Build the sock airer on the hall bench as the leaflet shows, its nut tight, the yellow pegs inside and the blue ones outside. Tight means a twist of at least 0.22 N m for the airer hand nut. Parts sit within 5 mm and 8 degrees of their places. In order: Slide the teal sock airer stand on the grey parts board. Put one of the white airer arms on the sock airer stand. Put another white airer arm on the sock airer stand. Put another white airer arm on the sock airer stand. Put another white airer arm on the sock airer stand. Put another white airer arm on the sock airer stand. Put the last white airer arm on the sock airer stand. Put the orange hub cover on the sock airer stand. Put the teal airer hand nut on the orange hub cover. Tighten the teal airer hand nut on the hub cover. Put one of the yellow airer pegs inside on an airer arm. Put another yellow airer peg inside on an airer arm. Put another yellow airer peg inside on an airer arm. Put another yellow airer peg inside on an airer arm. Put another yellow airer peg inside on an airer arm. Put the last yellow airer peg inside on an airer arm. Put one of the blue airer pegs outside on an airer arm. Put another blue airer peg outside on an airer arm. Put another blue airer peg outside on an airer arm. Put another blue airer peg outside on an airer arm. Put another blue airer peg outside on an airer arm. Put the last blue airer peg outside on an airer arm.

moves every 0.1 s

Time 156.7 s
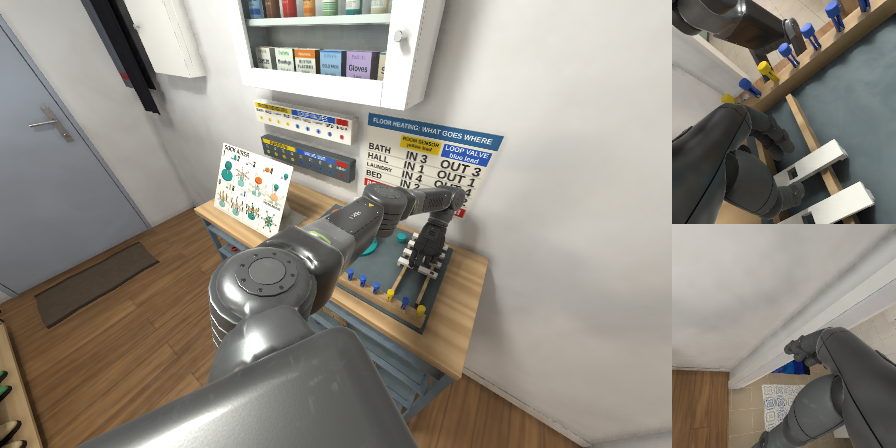C540 R643508245499600500591501542096t515488623i521606624m504606625r487607622l472604602e595509180 L567644369500600500556501583032t515477624i523430625m507430625r490460566l478461559e525575347 E565540

L499516497
L499511498t500497500i501503500m500503500
L499505498t500495500i501505500m500505500
Lt500495500i500505500
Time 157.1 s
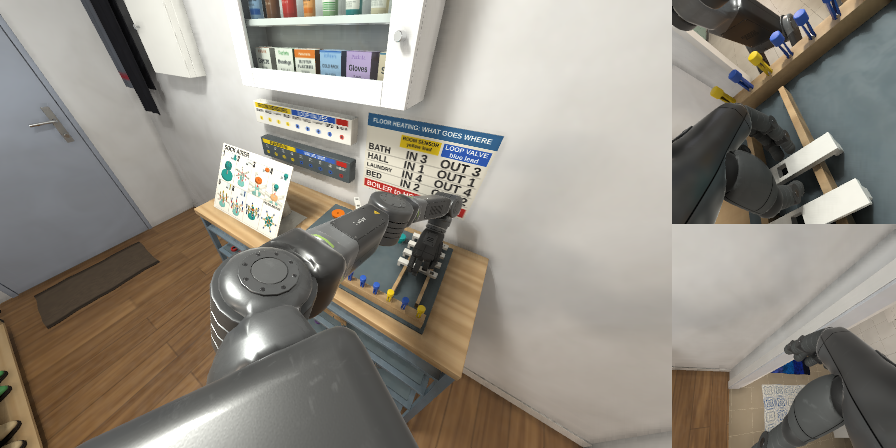C540 R643508245499600500591501542096t515488623i521606624m504606625r487607622l472604602e595509180 L567650369500600499556501583027t515474624i524432625m507432625r490460566l478461559e527578344 E565540

Lt500495500i500505500m500505500
Lt500496500i500505500m500505500
Lt500496500i500505500m500505500
Lt500501500i500505500m500505500
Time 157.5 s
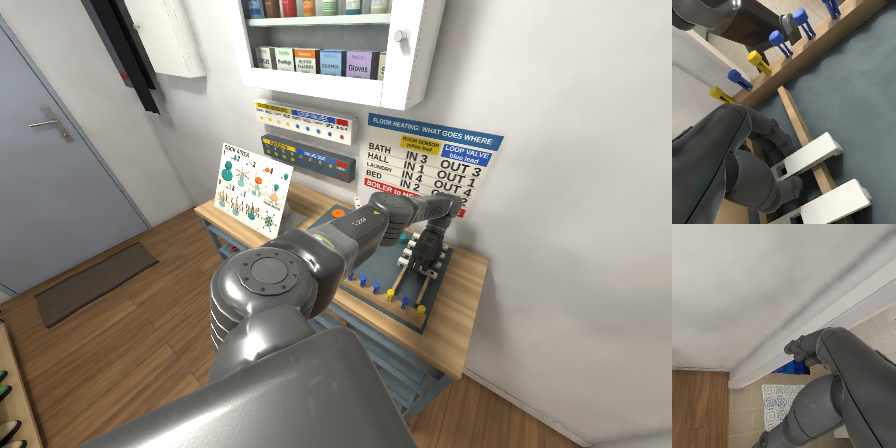C540 R643508245499600500591501542096t515488623i521606624m504606625r487607622l472604602e595509180 L567650369500600500556501583018t515470625i524438626m507438626r490460566l478461559e527578344 E565540

Lt500494498i499503499m499502499r500500499
Lt501487496i499505498m499504497r500500497l501500498
Lt502480493i499506497m499506496
L499498499t502482495r500500497l501500497
